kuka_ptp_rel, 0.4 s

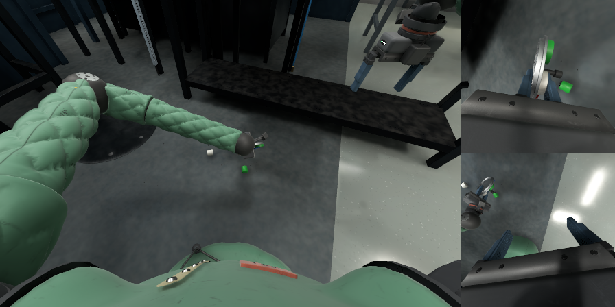R joints 123 75 -109 126 -76 96 -130, 567 -399 556, 0 0 -100, 0 -100 0, 110. L joints 81 22 -115 112 27 -63 32, 687 -94 158, 59 -23 -77, -81 -20 -56, 22. Torso joints 73. Base. Head 0 52. Camera 128 -1 827, 61 0 -79, 0 -100 0

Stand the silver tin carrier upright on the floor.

R: PTP_REL {A1 0.05, A2 -0.02, A3 0.04, A4 -0.03, A5 0.07, A6 0.06, A7 -0.01}
L: PTP_REL {A1 -2.68, A2 1.65, A3 5.02, A4 -0.15, A5 5.81, A6 0.48, A7 8.10}
L: GRIP(0.0)
SET_torso({t1 -0.8})
